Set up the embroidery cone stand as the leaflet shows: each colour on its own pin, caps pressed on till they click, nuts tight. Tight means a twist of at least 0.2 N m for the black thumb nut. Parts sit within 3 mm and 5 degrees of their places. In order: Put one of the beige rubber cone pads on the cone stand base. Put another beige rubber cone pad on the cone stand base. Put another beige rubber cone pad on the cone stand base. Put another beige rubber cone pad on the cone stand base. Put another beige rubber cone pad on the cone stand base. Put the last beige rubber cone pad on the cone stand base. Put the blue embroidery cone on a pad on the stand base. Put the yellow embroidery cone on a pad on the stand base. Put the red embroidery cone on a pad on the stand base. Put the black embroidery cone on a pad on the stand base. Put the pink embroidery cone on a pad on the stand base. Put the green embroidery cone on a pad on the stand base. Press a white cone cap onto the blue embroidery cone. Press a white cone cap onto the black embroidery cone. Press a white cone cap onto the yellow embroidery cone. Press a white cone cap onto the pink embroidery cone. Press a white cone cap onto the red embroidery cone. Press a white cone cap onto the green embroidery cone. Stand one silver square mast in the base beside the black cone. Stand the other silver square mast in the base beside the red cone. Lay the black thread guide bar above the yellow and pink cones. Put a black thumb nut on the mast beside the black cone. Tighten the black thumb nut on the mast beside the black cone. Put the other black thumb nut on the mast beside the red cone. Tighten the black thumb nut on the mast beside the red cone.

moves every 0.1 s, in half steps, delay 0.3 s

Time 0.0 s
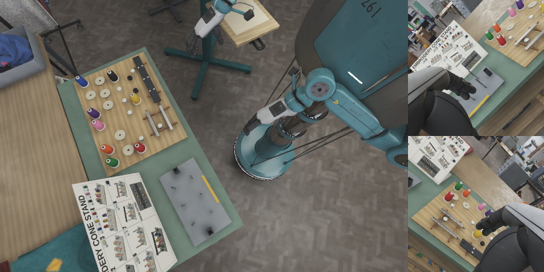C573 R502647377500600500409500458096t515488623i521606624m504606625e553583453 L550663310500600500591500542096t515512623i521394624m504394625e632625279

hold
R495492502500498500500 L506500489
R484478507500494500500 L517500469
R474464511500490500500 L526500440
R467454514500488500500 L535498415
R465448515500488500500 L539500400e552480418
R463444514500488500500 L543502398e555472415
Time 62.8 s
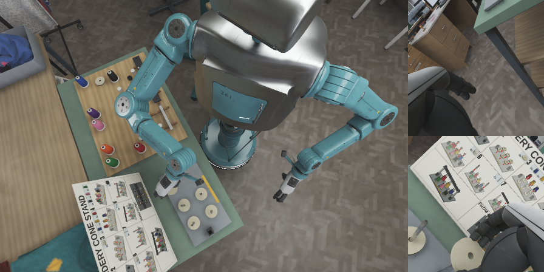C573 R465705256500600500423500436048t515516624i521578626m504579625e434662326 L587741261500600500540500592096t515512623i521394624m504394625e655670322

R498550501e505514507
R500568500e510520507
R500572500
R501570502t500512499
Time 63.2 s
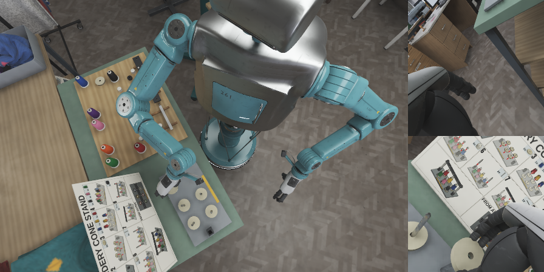C573 R465710257500600500423500436048t515516624i521578626m504579625e434664327 L587741261500600500540500592096t515512623i521394624m504394625e655670322

R501556502
R501540502
R500520500
R500508500
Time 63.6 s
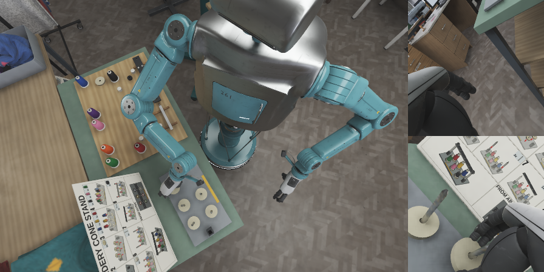C573 R465725257500600501423501436048t515515624i521578626m504579625e437669329 L587741261500600500540500592096t515512623i521394624m504394625e655670322

hold
hold
R500500500500502500500t501506499i500495499m500499500
R500500500500504500500t501500500i500499500m500499500
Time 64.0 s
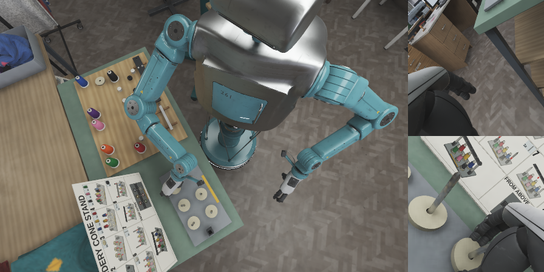C573 R465730257500600500423500436048t515515625i521577626m504579625e438671330 L587741262500600500540500592096t515512623i521394624m504394625e655670322

R500500500500506500500t500499500i500501500m500501500
R498498501500506500500t500499500i500502500m500502500
R498482501t500498500i500503500m500503500
R500462500t500497500i500503500m500503500
R500446500t500492500i500508500m500508500e485476491
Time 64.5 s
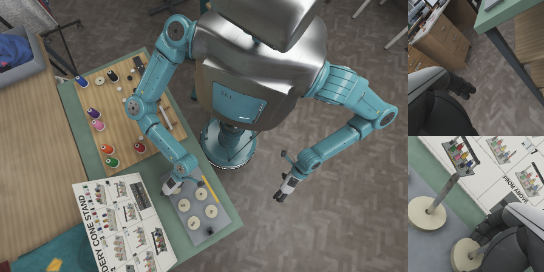C573 R465730257500600500421500438051t515513625i522579626m504579625e438672330 L587741261500600500540500592096t515512623i521394624m504394625e655670322

R499438503t500492500i500508500m500508500e484472489
R497432503502502499500m500506500e485472491
R491430510502506499500e486474493
R474438531501518502500
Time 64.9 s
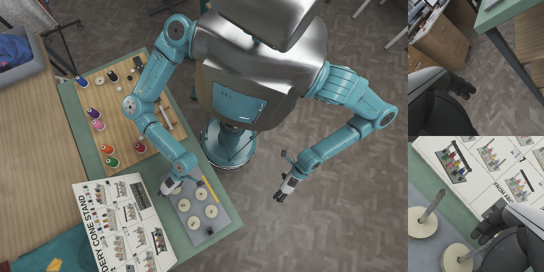C573 R465722258500600500421500439061t515509625i522585626m504585625e437669329 L587741261500600500540500592096t515512623i521394624m504394625e655670322

R457456556501530502500
R441480574500536500500
R431500582500536500500
R427508589502534499500e456500569
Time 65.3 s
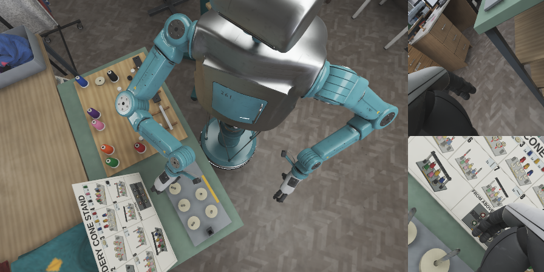C573 R461708262500600500416500446070t515504625i522589626m504589625e433664329 L587741261500600500540500592096t515512623i521394624m504394625e655670322

R429508588502534499500e457494571
R429508588503534501500e460490572
R432508589503534501500e461484576
R430508590500534500500e463478580
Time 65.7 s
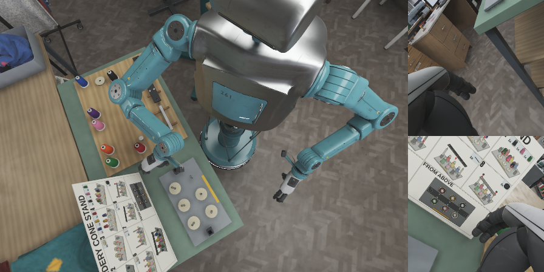C573 R449707277500600500406500467070t515504625i522589626m504589625e424665341 L587741261500600500540500592096t515512623i521394624m504394625e655670322

R431508591500534500500
R431508591503532501500
R429506588503532501500
R427506589500534500500
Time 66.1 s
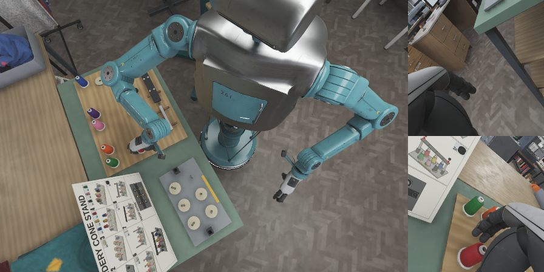C573 R434709296500600500400500491070t515504625i522589626m504589625e416661358 L587741261500600500540500592096t515512623i521394624m504394625e655670322

R427506589500534500500
R428508590500532500500
R426508589500532500500
R425506587500534500500
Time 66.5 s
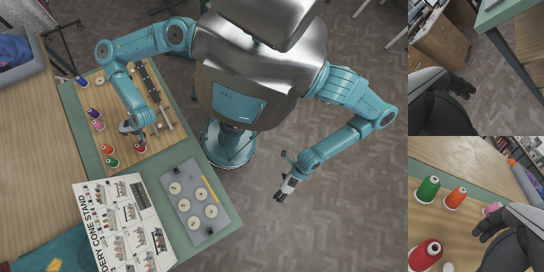C573 R417711318500600500402500518070t515504625i522589626m504589625e411654376 L587741261500600500540500592096t515512623i521394624m504394625e655670322

R426504585503534501500
R427502587503534501500
R427500589500534500500
R428502590500532500500
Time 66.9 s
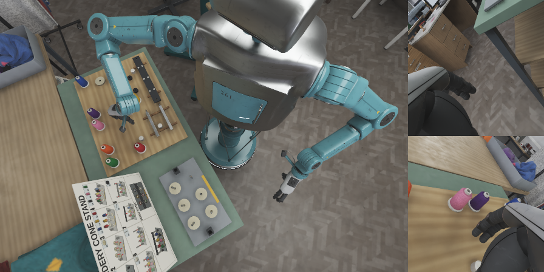C573 R402712337500600499409501542070t515504625i522589626m504589625e410641392 L587741262500600500540500592096t515512623i521394624m504394625e655670322

R428504590500532500500
R428506590500534500500
R428504590500534500500
R428506590501532502500e508482514
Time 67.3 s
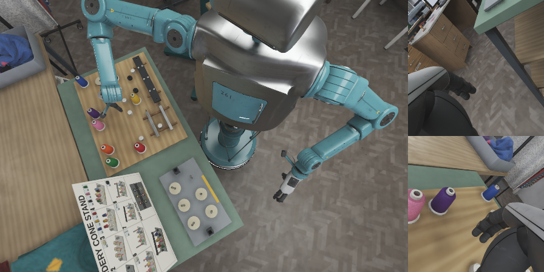C573 R386713356500600500422500562070t515504625i522589626m504589625e411627400 L587741262500600500540500592096t515512623i521394624m504394625e655670322

R427506589501532502500e505498511
R427506587500532500500e503500507
R427506589500532500500
R432508589503532501500
